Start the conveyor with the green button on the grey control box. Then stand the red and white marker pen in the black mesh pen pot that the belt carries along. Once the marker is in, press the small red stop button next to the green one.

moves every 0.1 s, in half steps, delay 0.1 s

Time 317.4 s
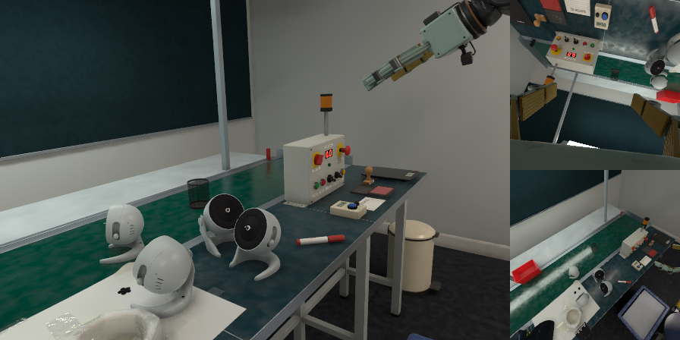C513 R586498502438551560436511424176e691353422

hold
B500503500
B500509500
B500519500
B500529500
B500537500
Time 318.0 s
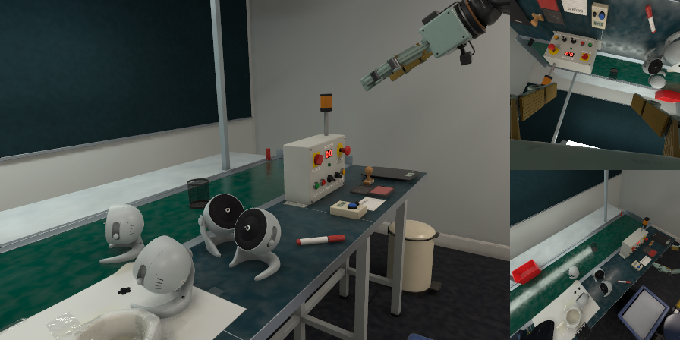C513 R583498498438552559436510424176e689353420

B500545500
B500552500
B500558500
B500562500
B500565500
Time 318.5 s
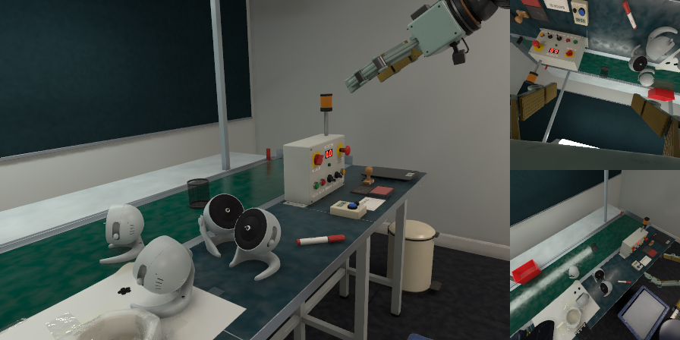C513 R567498477438552559436510424176e674353400

B500568500
B500568500
B500566500
B500564500
B500560500
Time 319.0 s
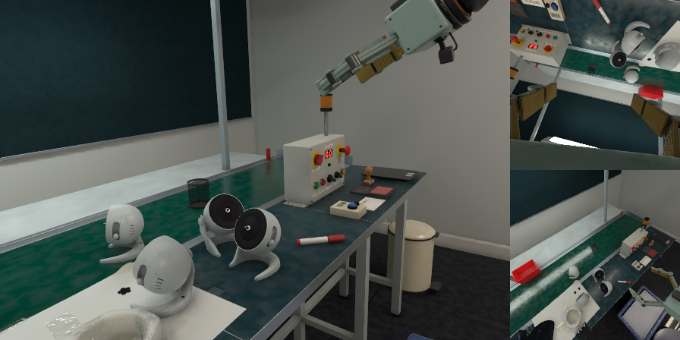C513 R545498450438551560436511424176e653353373

B500554500
B500548500
B500541500
B500533500
B500524500
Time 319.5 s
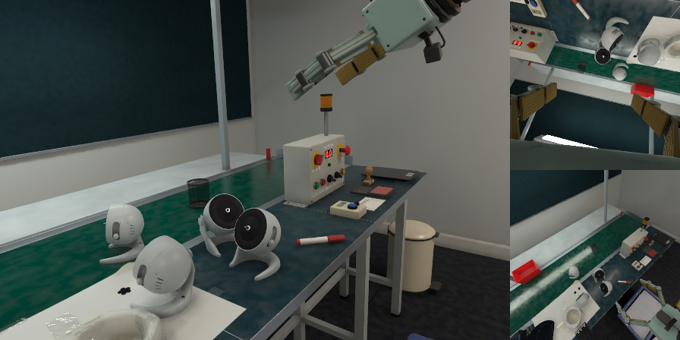C513 R529498429439551560435511424176e636353351

B500514500
hold
hold
hold
hold
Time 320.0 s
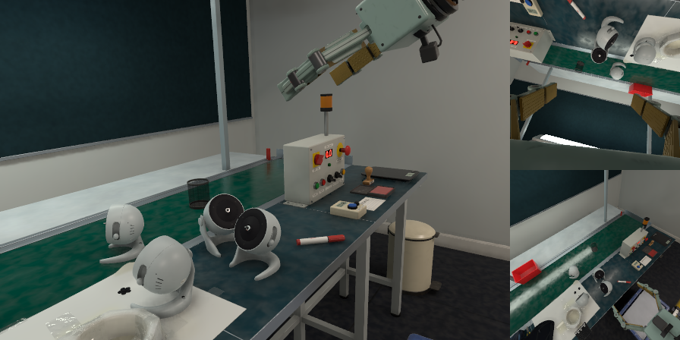C513 R527498426439551560435511424176e632353346

hold
R501510506501498494460
R505520511502496485460
R509530518503494477460
R512536522504492472460
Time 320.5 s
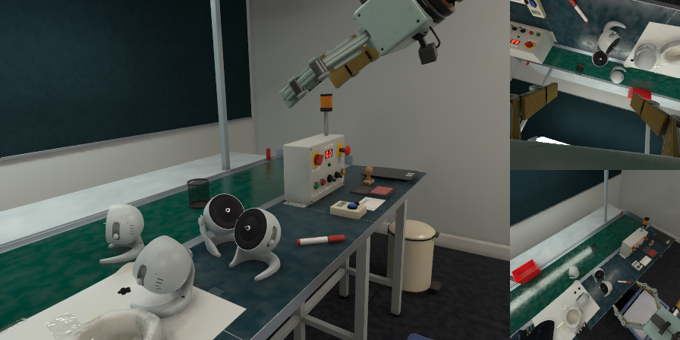C513 R527501427441555559438516423167e631354347

R515546529500490467460
R519556536498488466460
R525562543495486464460
R530566548494484467460
R533570550490482467460
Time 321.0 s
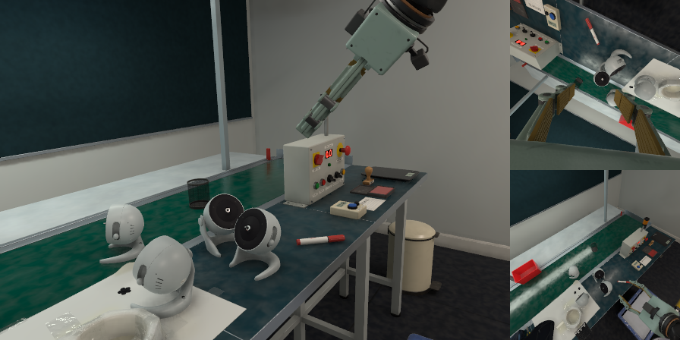C513 R532515436453571553455532417095e627357354

R536574553488482470460
R533568550488484476468
R532562546490486484500
R533558541488486486500
R530556540489486488500
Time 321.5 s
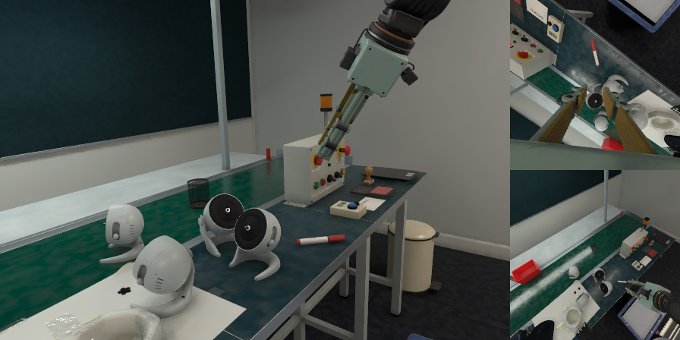C513 R541532449463585538475531408042e623363370

R526554539490488492500
R528554536490488494500
R529564544489486497500
R535578551485482498500
R533584558485482499500
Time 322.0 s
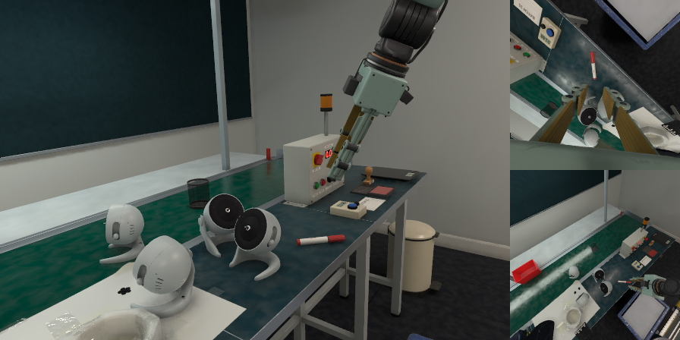C513 R548548459465590524489522403042e621372387

R533588560486482503500
R529588553487482507500
R527588551487484507500
R516584541489486507500
R509574529494490508500
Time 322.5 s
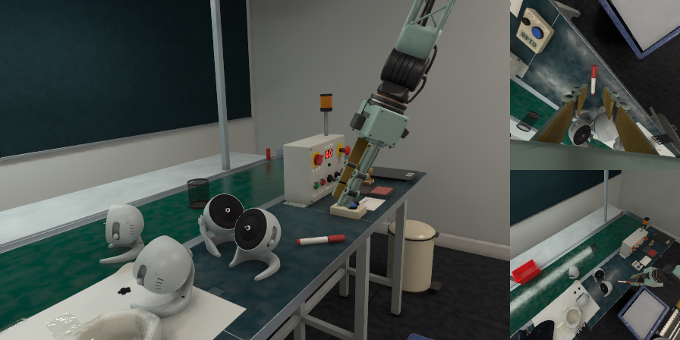C513 R556572473460592506505509401042e621391414

R502558518498494507500
R499546511499496504500
R495530503
R496516501500498500500
R498504500
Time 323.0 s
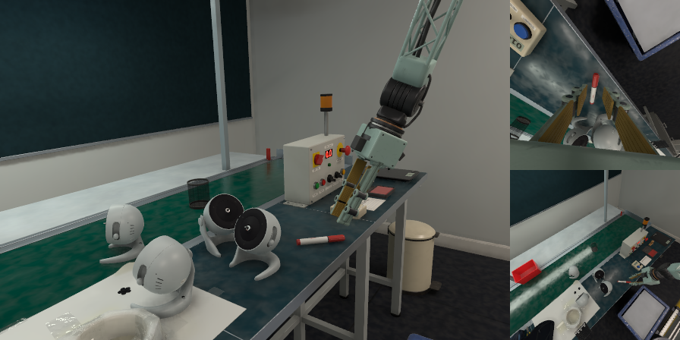C513 R556584477457590501510506401042e621404428

hold
hold
R505512503
R509524504
R505540505500502500500
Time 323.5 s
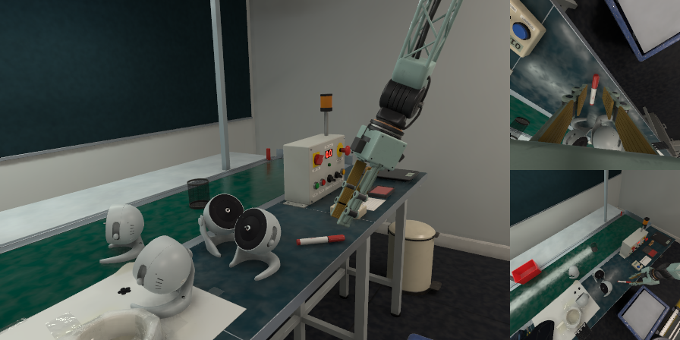C513 R556586477457590500511506401042e620405428

R499544502
R492544502
R492536500
R494522499
R496516499
